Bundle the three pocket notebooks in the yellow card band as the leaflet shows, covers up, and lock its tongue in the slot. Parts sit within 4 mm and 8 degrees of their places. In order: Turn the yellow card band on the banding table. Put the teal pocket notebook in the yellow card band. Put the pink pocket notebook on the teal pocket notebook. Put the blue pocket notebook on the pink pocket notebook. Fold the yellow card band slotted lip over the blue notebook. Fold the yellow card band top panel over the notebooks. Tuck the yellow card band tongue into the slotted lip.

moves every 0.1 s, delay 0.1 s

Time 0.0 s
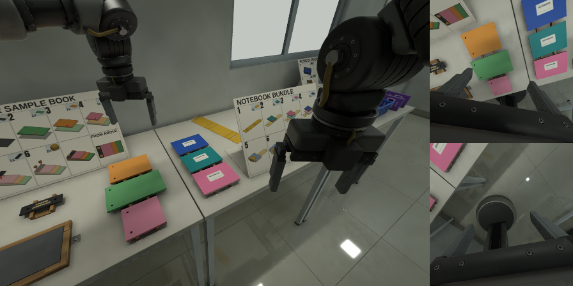C536 R542565303500600500600500497110e604497294 L440567366500600500600500497110e417499308 E502536

hold
R500499500 L500499500
R500496500e500496500 L500496500e500496500
R500491500e500491500 L500492500e500491500
R500487499e500487500 L500487499e499487500
R500484499e500484500 L500483499e499484500
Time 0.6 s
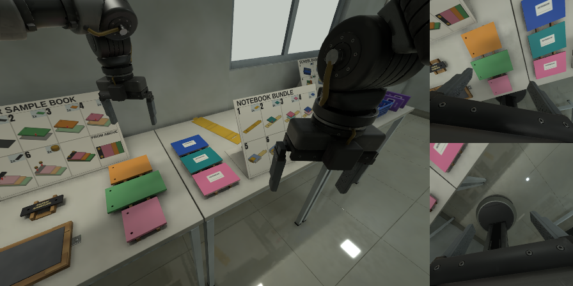C536 R542565303500600500600500497110e604497294 L440567366500600500600500497110e417499308 E502536

R500480500e500480500 L500480500e500480500
R500476500e500477499 L500477500e501477500
R500473500e500476498 L500473500e503476499
R500474500e500477498 L500474500e503477499
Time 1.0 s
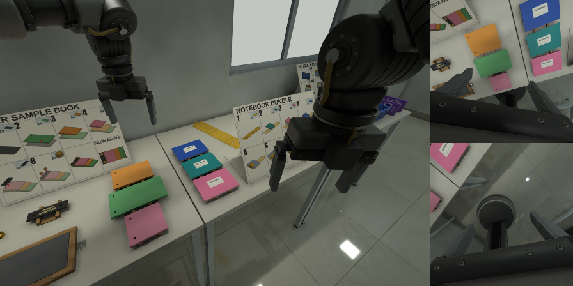C536 R542564303500600500600500497110e604497294 L440567366500600500600500497110e417499308 E502536

R500478500e500479500 L500477500e501479500
R500480500e500480501 L500480500e499480500
R500480500e500479500 L500479500e500479500
R500479500e500478500 L500479500e501479500
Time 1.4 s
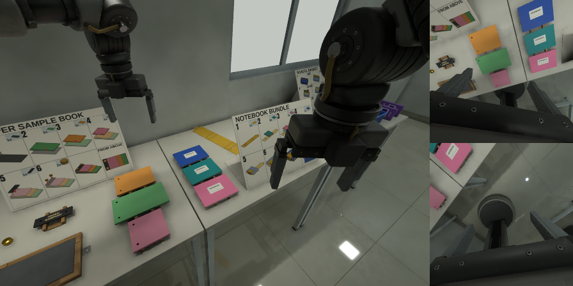C536 R542563303500600500600500497110e604497294 L440566366500600500600500497110e418499308 E502536

R500478499e500478500 L500477500e501478500
R500478499e500478501 L500478500e499478500
R500478500e500478501 L500478500e499478500
R500477500e500478500 L500478500e500478500
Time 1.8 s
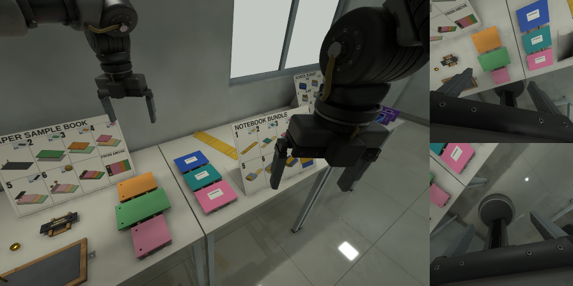C536 R542563303500600500600500497110e604496294 L440565366500600500600500497110e418499308 E502536

R500478500e500478500 L500479500e500479500
R500478500e500478499 L500477499e500478500
R500479500e500479500 L500478499e500478500
R500479500e500479500 L500479500e500479500
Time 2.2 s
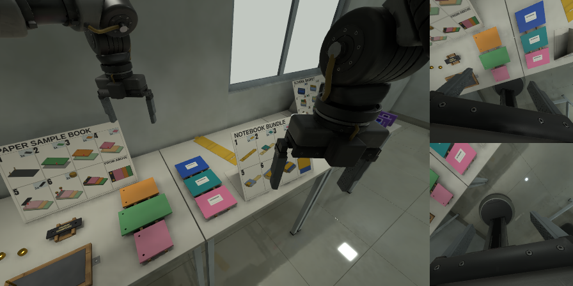C536 R542563303500600500600500497110e604496293 L440566366500600500600500497110e418499308 E502536

R500480500e500480501 L500481500e500480500
R500481500e500480501 L500481500e499480500
R500479500e500479500 L500479500e500479500
R500478499e500478499 L500477500e501479500
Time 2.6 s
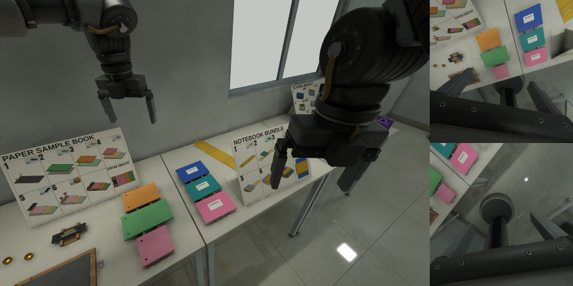C536 R542563303500600500600500497110e604497294 L440566366500600500600500497110e418499308 E502536

R500479499e500479500 L500478500e500479500
R500479500e500479501 L501479499e499479500
R500478500e500478500 L500479500e500478500
R500478500e500478500 L500479500e500478500
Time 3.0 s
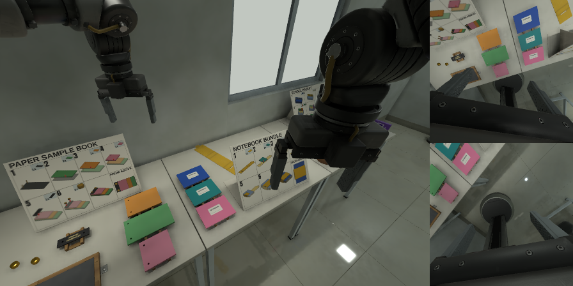C536 R542563303500600500600500497110e604497294 L440566366500600500600500497110e418499308 E502536

R500479500e500478500 L500478500e500478500
R500478500e500478500 L500477500e500478500
R500478500e500478500 L500478500e500478500
R500478500e500478500 L500479500e500478500
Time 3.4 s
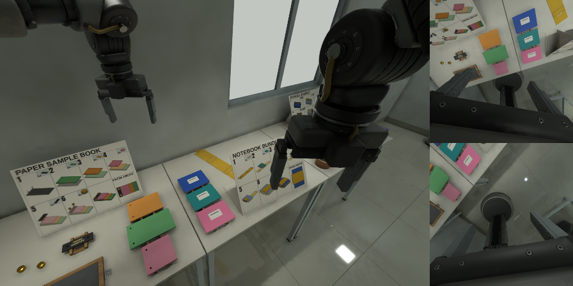C536 R542563303500600500600500497110e604496293 L440566366500600500600500497110e418499308 E502536

R500479500e500479501 L500479500e499479500
R500481500e500480502 L500481500e498480501
R500485499e500482503 L500485499e496482501
R500489500e500487502 L500489499e497487501
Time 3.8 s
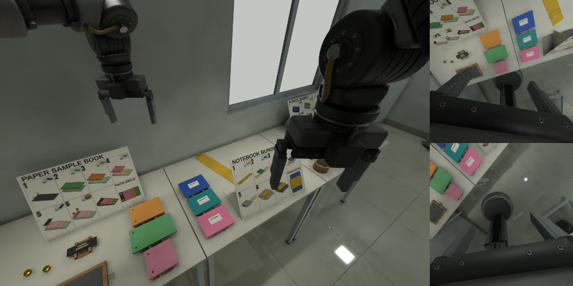C536 R542564303500600500600500497110e604497294 L440566366500600500600500497110e418499308 E502536

R500493500e500492500 L500493500e499493500
hold
hold
hold
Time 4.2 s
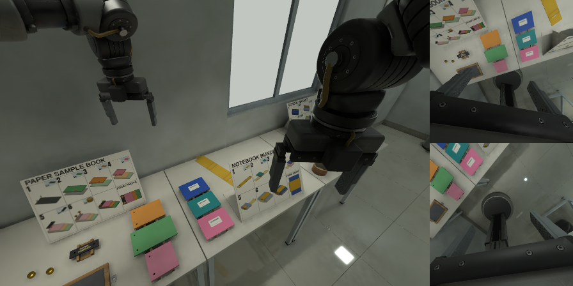C536 R542565303500600500600500497110e604497294 L440568366500600500600500497110e417500309 E502536

B500500497
B500500489
B500500478
B500500466
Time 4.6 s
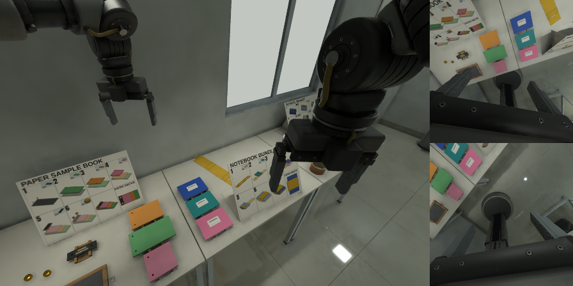C536 R542565303500600500600500497110e604497295 L440568366500600500600500497110e417500308 E502536

L503499500 B500500456
R503500499 B500500447
L503499500 B500500439
R501499499 B500500433
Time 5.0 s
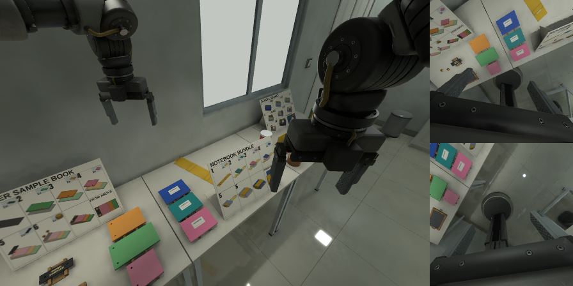C536 R542565303500600500600500497110e602497296 L441567366500600500600500497110e415500307 E502536

B500500427
B500500423
B500500420
B500500418
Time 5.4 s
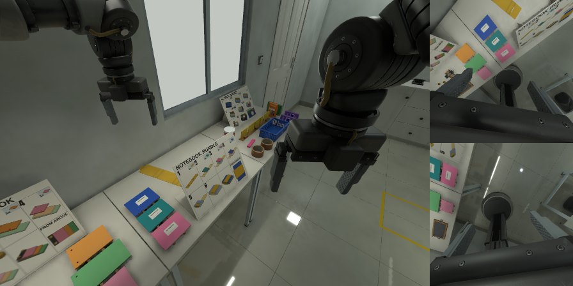C536 R542565303500600500600500497110e602497297 L441567366500600500600500497110e415500306 E502536

R501500499 B500500419
L501499499 B500500422
B500500426
B500500432
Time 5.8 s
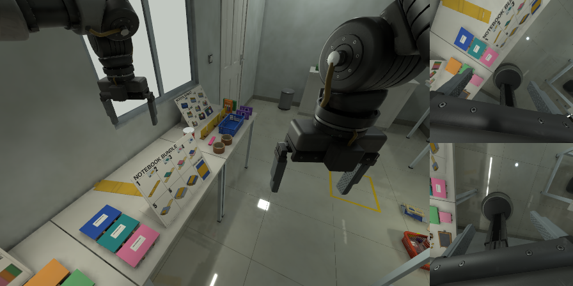C536 R542565303500600500600500497110e602497297 L441567366500600500600500497110e415500306 E502536

B500500439
L498500500 B500500446
L498500500 B500500455
R499499500 B500500467
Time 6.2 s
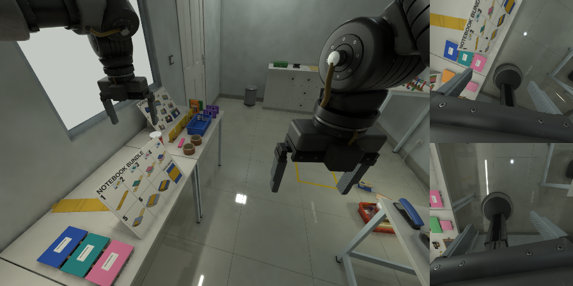C536 R542565303500600500600500497110e603497296 L441567367500600500600500497110e416500307 E502536

L498500499 B500500477
R497500500 B500500488
R497500500 L497500499
hold
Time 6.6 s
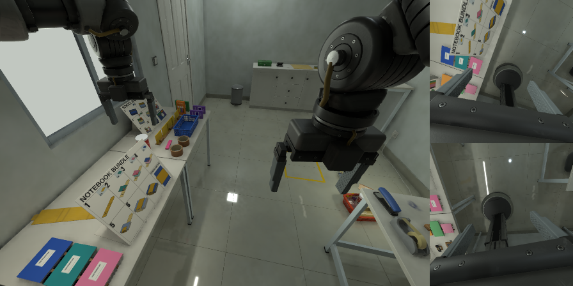C536 R542565303500600500600500497110e604497294 L440567366500600500600500497110e417500309 E502536

hold
hold
hold
hold
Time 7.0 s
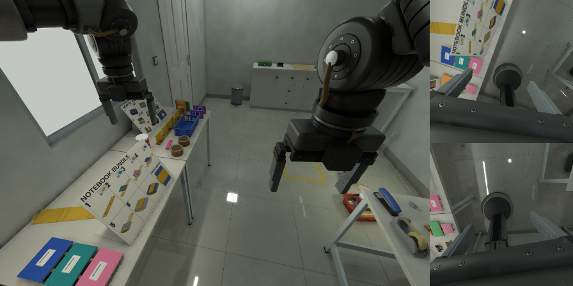C536 R542565303500600500600500497110e604497294 L440567366500600500600500497110e417500309 E502536

B504500500
B512500500
B520500500
B528500500
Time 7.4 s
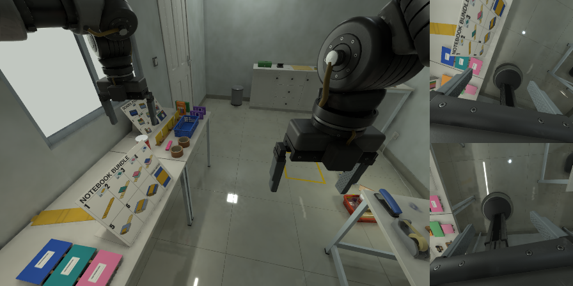C536 R542565303500600501600500497110e604497295 L440567367500600501600500497110e417500309 E502536

B535500499
B542500499
B548500500
B554500500
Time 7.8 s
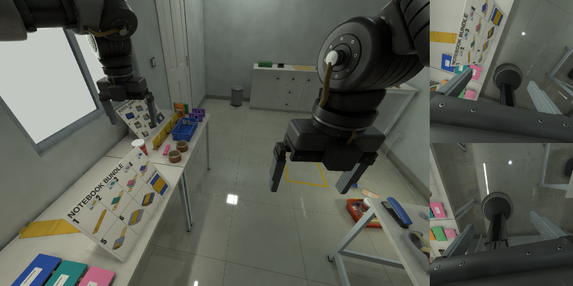C536 R542565303500600500600500497110e604497292 L440567366500600500600500497110e417500306 E502536

B558500500
B563500499
B565500499
B569500499
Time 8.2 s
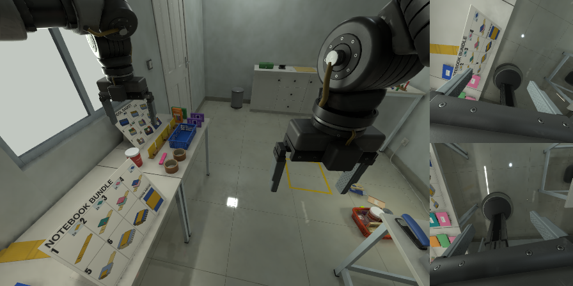C536 R542565303500600500600500497110e604497291 L440567366500600500600500497110e417500305 E502536

B570500500
B570500500
B570500500
B569500499
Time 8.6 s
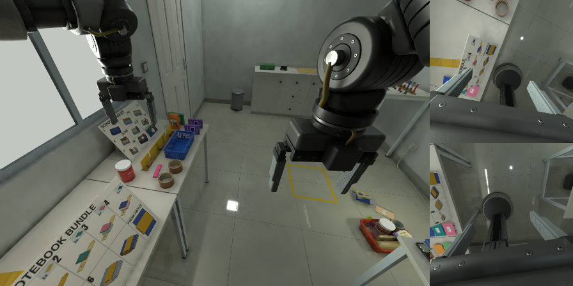C536 R542565303500600500600500497110e604497290 L440567366500600500600500497110e417500305 E502536

B567500499
B564500500
B560500500
B555500500
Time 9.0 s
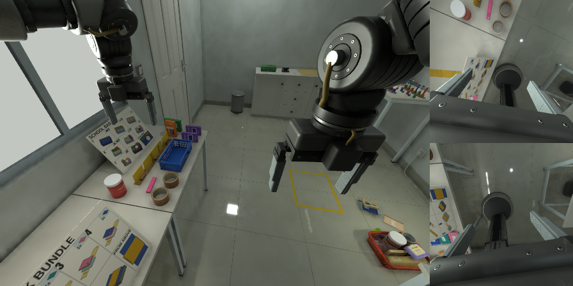C536 R542565303500600500600500497110e604497290 L440568366500600500600500497110e417500305 E502536

B549500499
B542500500
B536500500
B529500500
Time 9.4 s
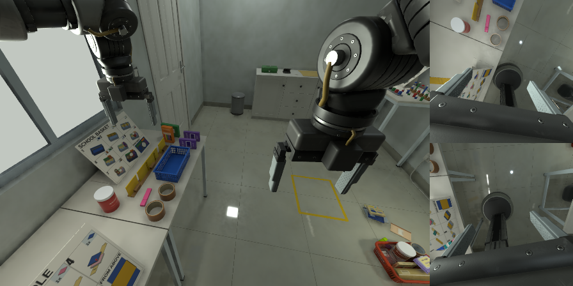C536 R542565303500600500600500497110e604497291 L440568366500600500600500497110e417500306 E502536

B521500500
B513500500
hold
B502500504
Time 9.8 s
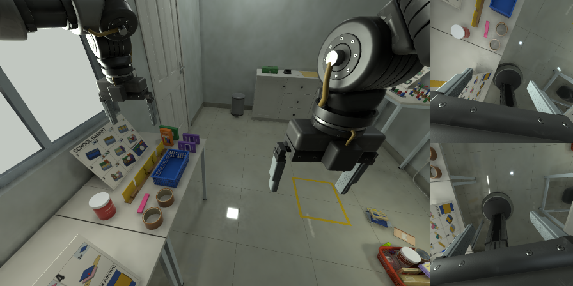C536 R542565303500600500600500497110e604497293 L440568366500600500600500497110e417500307 E502536

B502500511
B504500519
B505500526
R498501503 L498502503 B507500534
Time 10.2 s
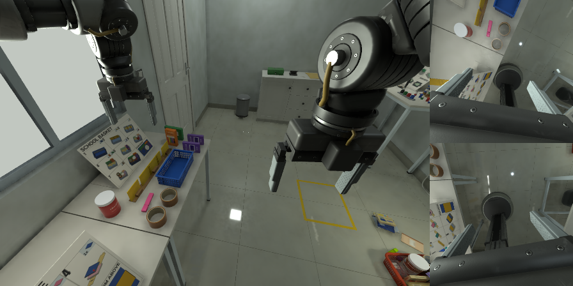C536 R542565303500600500600500497110e604497294 L440567366500600500600500497110e417500310 E502536

L497501501 B509500541
B511500549
B512501555
B513501560
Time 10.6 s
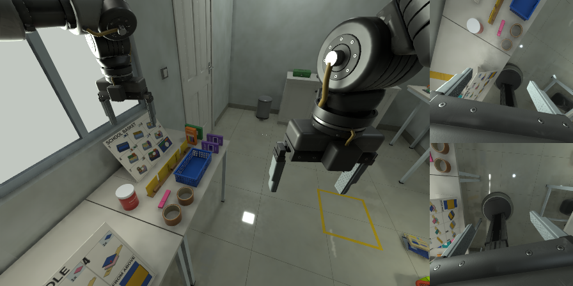C536 R542565303500600500600500497110e605497291 L440567366500600500600500497110e418500309 E502536

B514501565
R499500501 B515501570
B516501574
L498500499 B517501578
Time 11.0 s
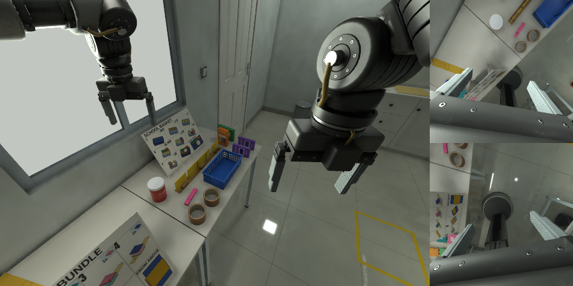C536 R542565303500600500600500497110e606497290 L440567366500600500600500497110e419500310 E502536

R498499500 L498500499 B517501580
B518502584
B518502585
B519502584
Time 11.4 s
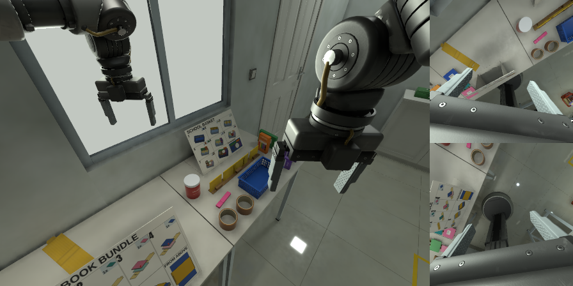C536 R542565303500600500600500497110e606497290 L440567366500600500600500497110e419500310 E502536

R500500499 B519502584
B518502582
B518502582
B518502580
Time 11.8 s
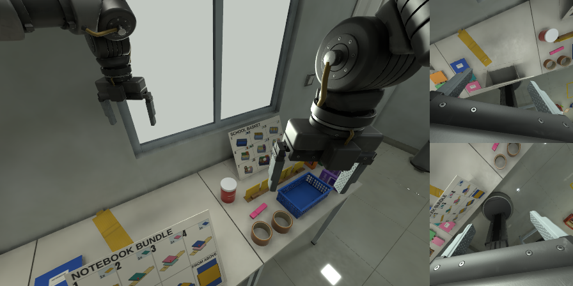C536 R542565303500600500600500497110e606497290 L440567366500600500600500497110e419500310 E502536

B516502576
B515501573
B515501568
B514501565
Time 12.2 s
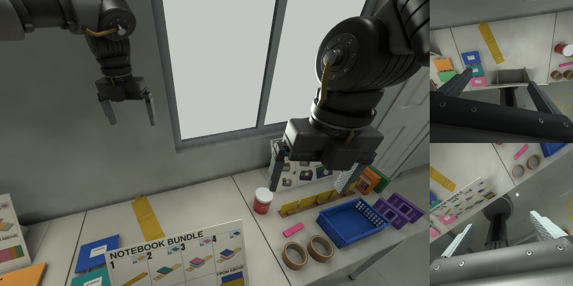C536 R542565303500600500600500497110e606497291 L440568366500600500600500497110e419500309 E502536

B513501559
B512501554
B510501547
R501500499 L501500500 B508501540
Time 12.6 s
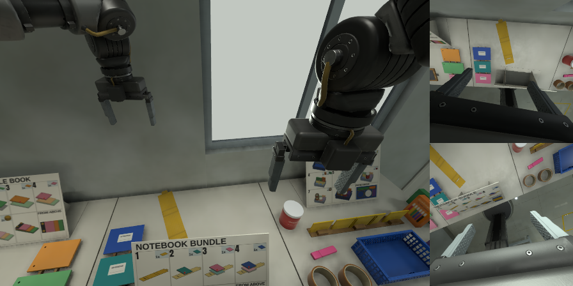C536 R542565303500600500600500497110e605497292 L440567366500600500600500497110e418500309 E502536

B507501533
B505501525
L502499499 B504501518
R502500499 L503499500 B502501511
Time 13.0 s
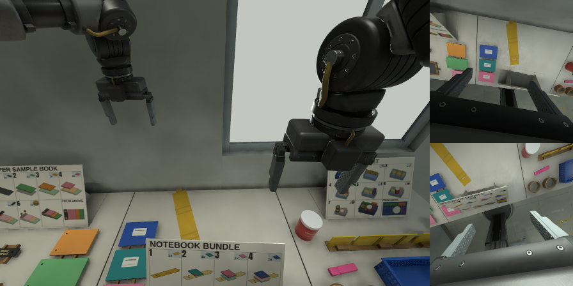C536 R542565303500600500600500497110e605497293 L440568366500600500600500497110e417500309 E502536

hold
hold
hold
hold
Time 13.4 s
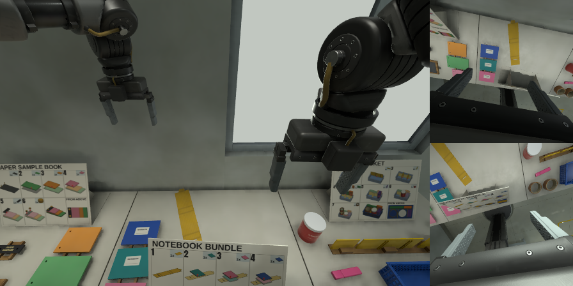C536 R542565303500600500600500497110e604497294 L440567366500600500600500497110e417500309 E502536

L499500500
hold
hold
hold
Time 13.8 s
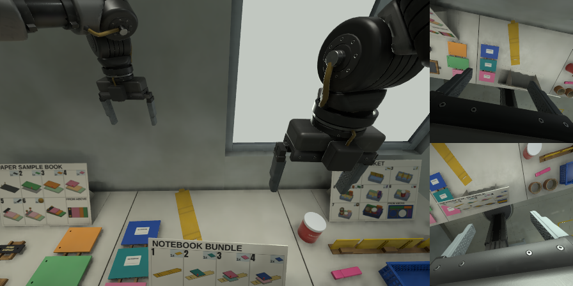C536 R542565303500600500600500497110e604497294 L440567366500600500600500497110e417500309 E502536

hold
B500500500 E502507
E507529
E515560
E521584
E523591
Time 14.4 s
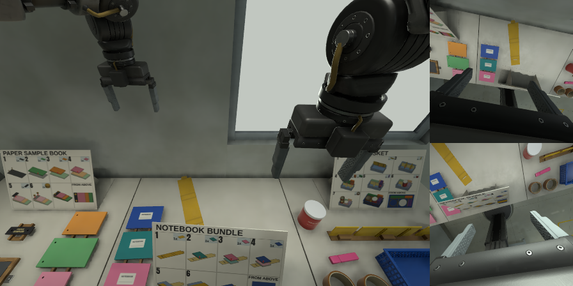C542 R544563303500600500600500494110e606495293 L444565369500600500600500494110e419498311 E504542

E518574
hold
hold
hold
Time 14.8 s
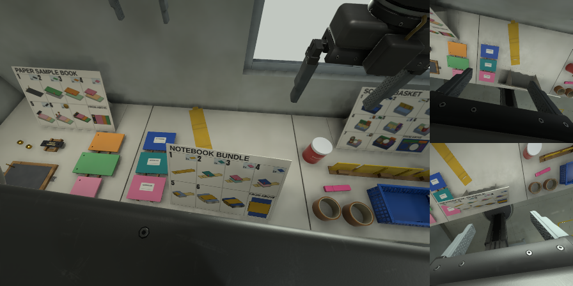C561 R550557304500600500599500486110e610489288 L455559377500600500599500486110e426491322 E508561

hold
hold
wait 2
B504500500
B515500500
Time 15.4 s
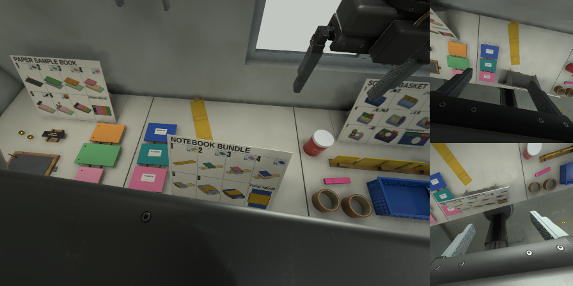C562 R550556304500600500599500486110e611489288 L456559377500600500599500486110e426491323 E509562

B528500499
B536500495
B533499494
B521499494
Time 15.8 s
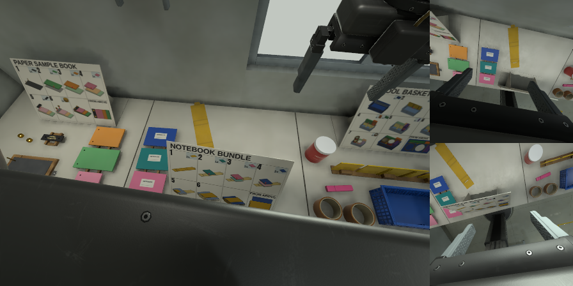C562 R550556304500600501599500486110e611489289 L456558378500600501599500486110e427491324 E509562

hold
hold
hold
hold
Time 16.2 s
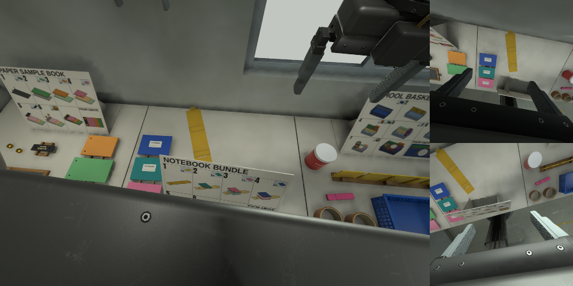C563 R550557301500600499599500486110e609488282 L455560375500600499599500486110e423490316 E509562

hold
hold
hold
hold
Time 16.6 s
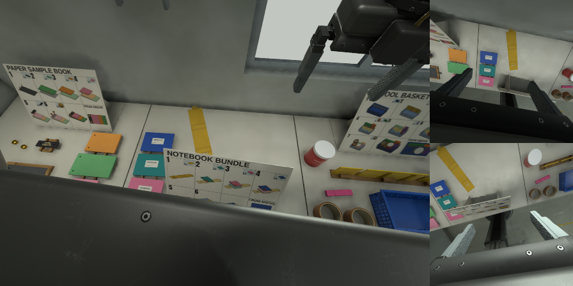C562 R550556304500600501599500486110e611489290 L456558378500600501599500486110e427491325 E509562

hold
hold
L501507492501508500486e495500499 B500500500
L504521496500515500500e491502500
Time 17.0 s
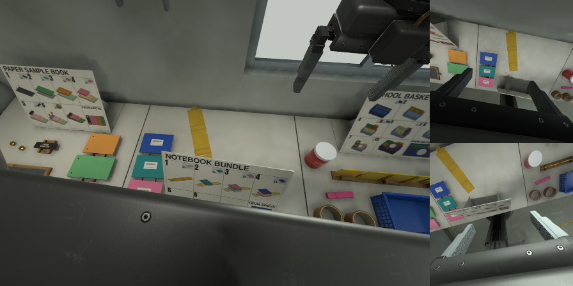C562 R550556304500600500599500486110e610489288 L456559378500600500599500486110e426491323 E509562

R501502505 L506529499499519500500e490505502
L506527499499519500500e491507503
L506525495500519499500e492508504
L506523493501519499500
